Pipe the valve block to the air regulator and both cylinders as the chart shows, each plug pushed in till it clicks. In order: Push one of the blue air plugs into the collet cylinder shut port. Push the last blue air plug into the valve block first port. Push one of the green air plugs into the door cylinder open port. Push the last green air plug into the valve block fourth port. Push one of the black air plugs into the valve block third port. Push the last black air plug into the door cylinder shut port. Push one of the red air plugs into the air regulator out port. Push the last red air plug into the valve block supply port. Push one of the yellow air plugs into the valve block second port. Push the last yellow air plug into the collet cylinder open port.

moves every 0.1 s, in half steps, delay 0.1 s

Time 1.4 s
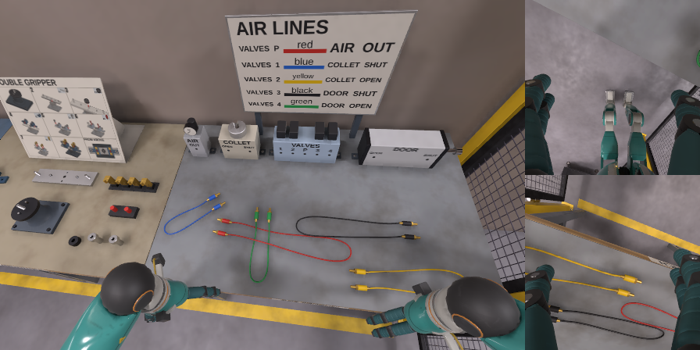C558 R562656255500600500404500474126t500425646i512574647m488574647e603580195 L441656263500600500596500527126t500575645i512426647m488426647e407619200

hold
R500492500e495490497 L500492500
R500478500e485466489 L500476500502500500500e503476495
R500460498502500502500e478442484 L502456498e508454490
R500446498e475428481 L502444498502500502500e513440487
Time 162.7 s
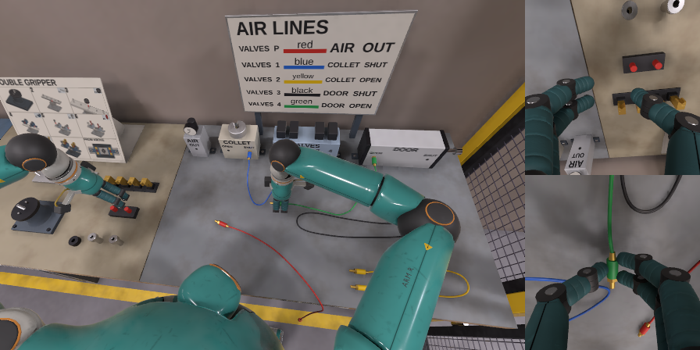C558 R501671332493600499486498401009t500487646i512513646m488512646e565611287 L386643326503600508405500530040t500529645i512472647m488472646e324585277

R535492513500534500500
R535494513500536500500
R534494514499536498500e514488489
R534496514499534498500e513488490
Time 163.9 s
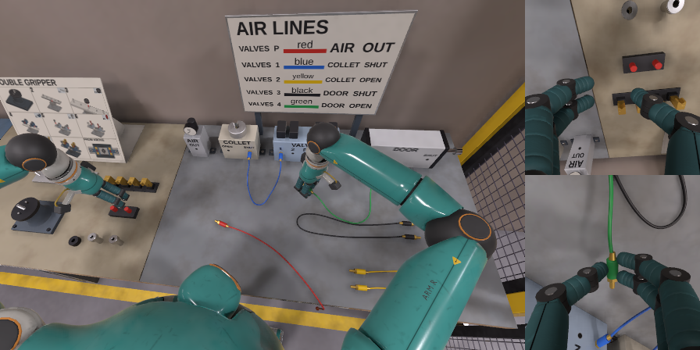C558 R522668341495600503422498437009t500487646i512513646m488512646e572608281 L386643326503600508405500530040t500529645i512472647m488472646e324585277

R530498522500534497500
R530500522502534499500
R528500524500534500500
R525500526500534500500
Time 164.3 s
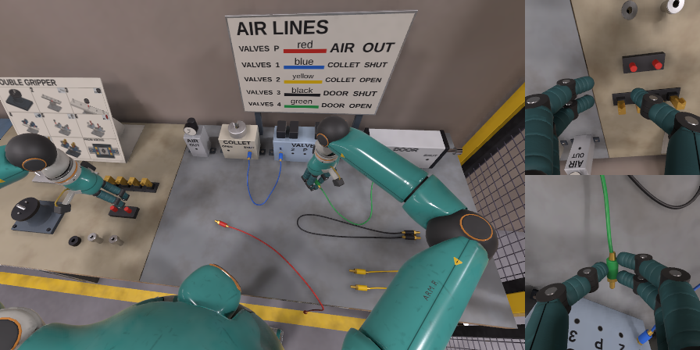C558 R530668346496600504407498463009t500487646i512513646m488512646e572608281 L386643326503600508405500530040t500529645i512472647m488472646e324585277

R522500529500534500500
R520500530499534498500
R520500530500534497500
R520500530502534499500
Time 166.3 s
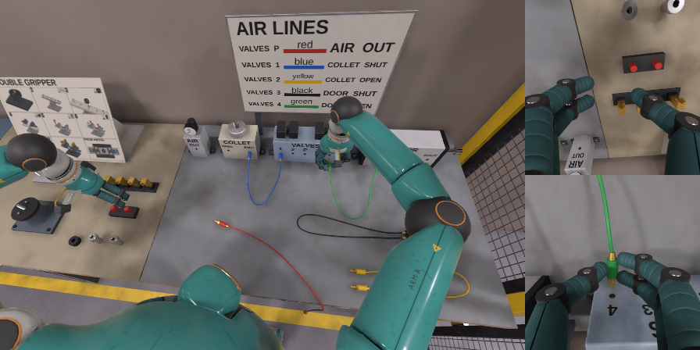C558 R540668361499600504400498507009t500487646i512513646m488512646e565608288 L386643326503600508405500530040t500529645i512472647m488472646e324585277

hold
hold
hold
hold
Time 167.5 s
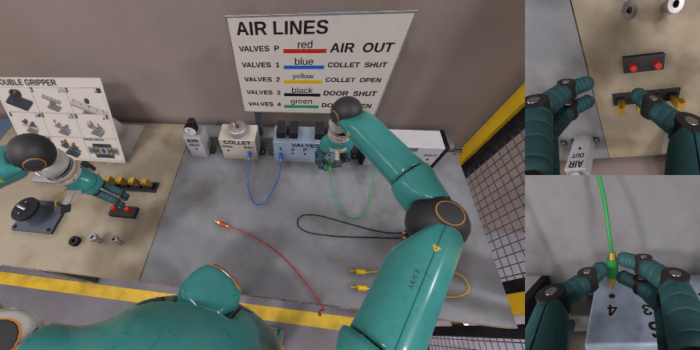C558 R540668361499600504400498507009t500487646i512513646m488512646e565608288 L386643326503600508405500530040t500529645i512472647m488472646e324585277

hold
hold
hold
hold
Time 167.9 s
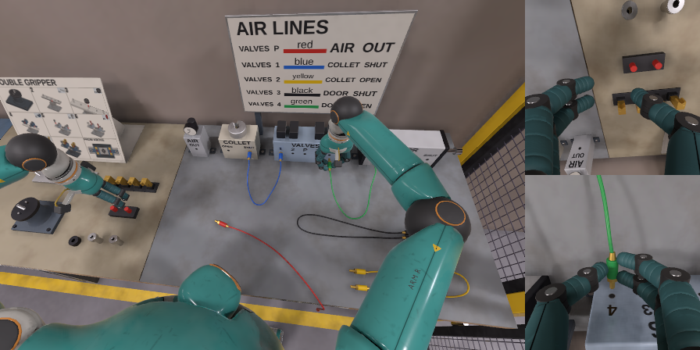C558 R540668361499600504400498507009t500487646i512513646m488512646e565608288 L386643326503600508405500530040t500529645i512472647m488472646e324585277

hold
hold
hold
hold
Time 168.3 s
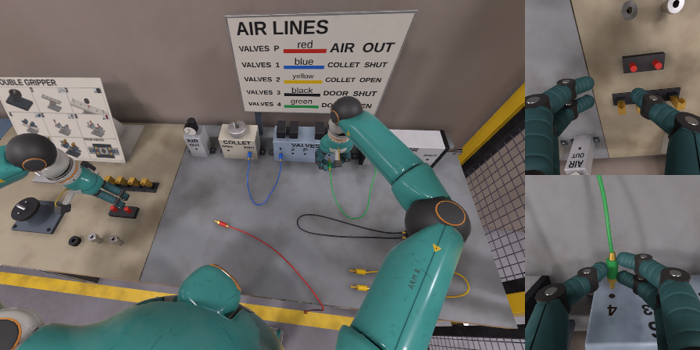C558 R540668361499600504400498507009t500487646i512513646m488512646e565608288 L386643326503600508405500530040t500529645i512472647m488472646e324585277

hold
hold
hold
hold
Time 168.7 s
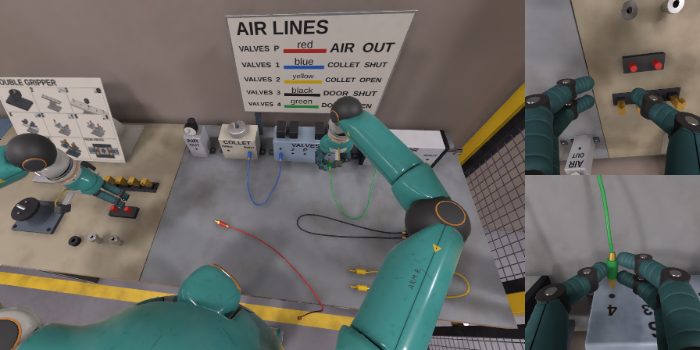C558 R540668361499600504400498507009t500487646i512513646m488512646e565608288 L386643326503600508405500530040t500529645i512472647m488472646e324585277

hold
hold
hold
hold
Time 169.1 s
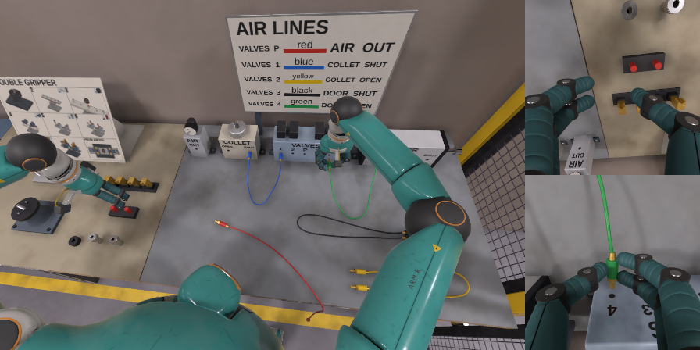C558 R540668361499600504400498507009t500487646i512513646m488512646e565608288 L386643326503600508405500530040t500529645i512472647m488472646e324585277

hold
hold
hold
hold
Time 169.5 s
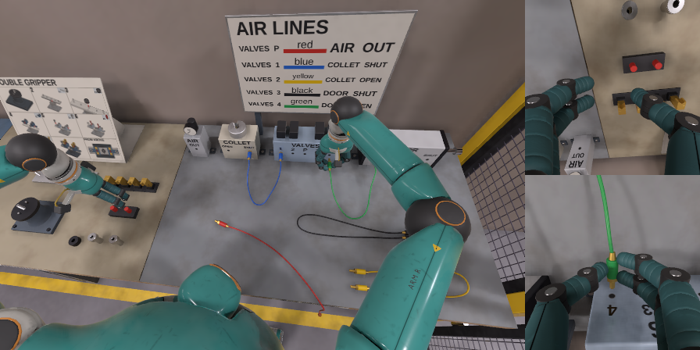C558 R540668361499600504400498507009t500487646i512513646m488512646e565608288 L386643326503600508405500530040t500529645i512472647m488472646e324585277

hold
hold
hold
hold
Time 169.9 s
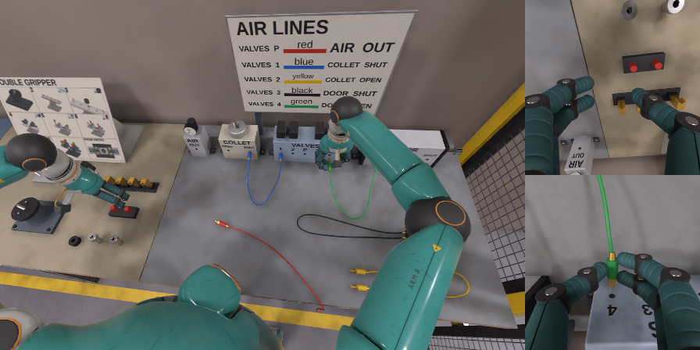C558 R540668361499600504400498507009t500487646i512513646m488512646e565608288 L386643326503600508405500530040t500529645i512472647m488472646e324585277

hold
hold
hold
hold
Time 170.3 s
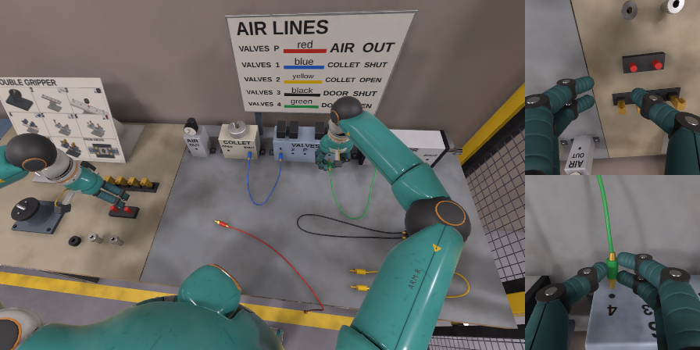C558 R540668361499600504400498507009t500487646i512513646m488512646e565608288 L386643326503600508405500530040t500529645i512472647m488472646e324585277

hold
hold
hold
hold
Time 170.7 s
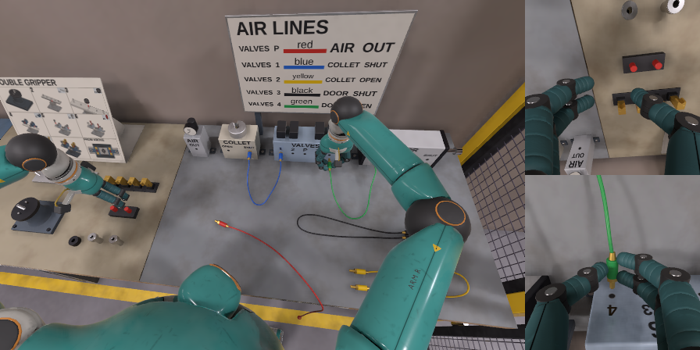C558 R540668361499600504400498507009t500487646i512513646m488512646e565608288 L386643326503600508405500530040t500529645i512472647m488472646e324585277

hold
hold
hold
hold
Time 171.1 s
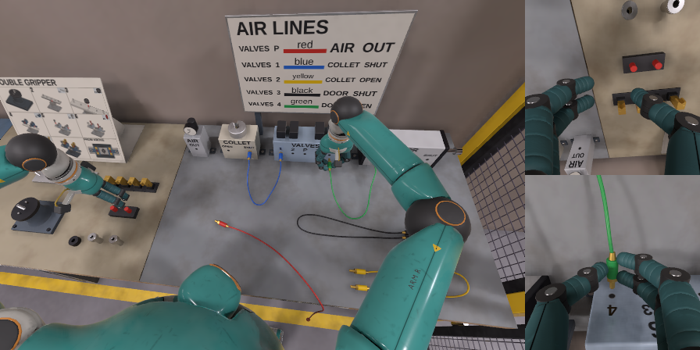C558 R540668361499600504400498507009t500487646i512513646m488512646e565608288 L386643326503600508405500530040t500529645i512472647m488472646e324585277

hold
hold
hold
hold
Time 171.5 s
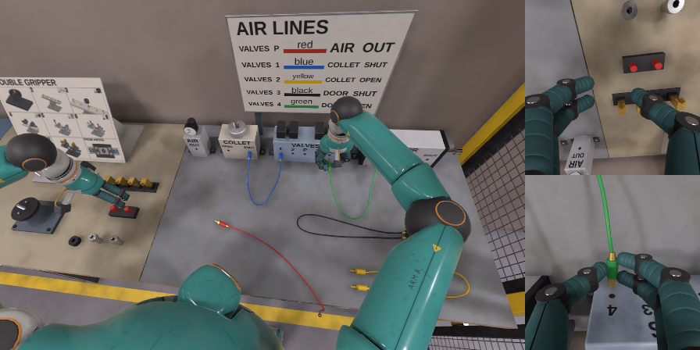C558 R540668361499600504400498507009t500487646i512513646m488512646e565608288 L386643326503600508405500530040t500529645i512472647m488472646e324585277

hold
hold
hold
hold
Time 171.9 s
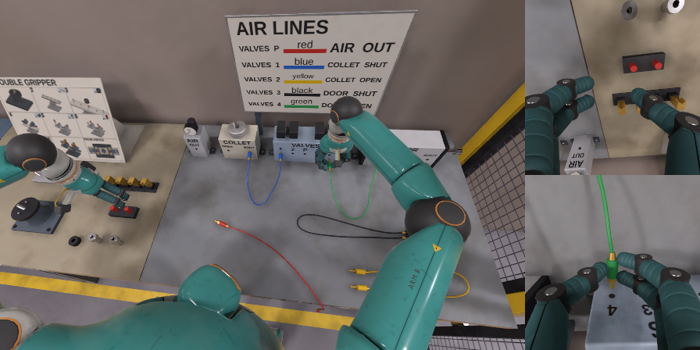C558 R540668361499600504400498507009t500487646i512513646m488512646e565608288 L386643326503600508405500530040t500529645i512472647m488472646e324585277

hold
hold
hold
hold
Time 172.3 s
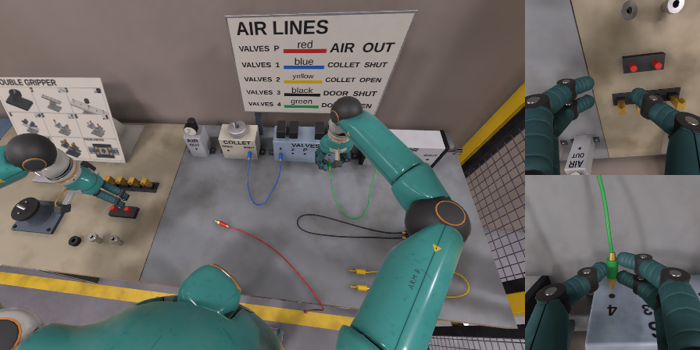C558 R540668361499600504400498507009t500487646i512513646m488512646e565608288 L386643326503600508405500530040t500529645i512472647m488472646e324585277

hold
hold
hold
hold
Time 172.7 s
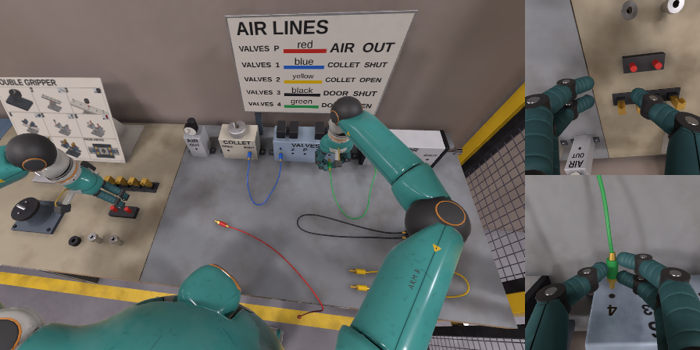C558 R540668361499600504400498507009t500487646i512513646m488512646e565608288 L386643326503600508405500530040t500529645i512472647m488472646e324585277

R500500503
R499498506502502499500
R500498507
R502498506
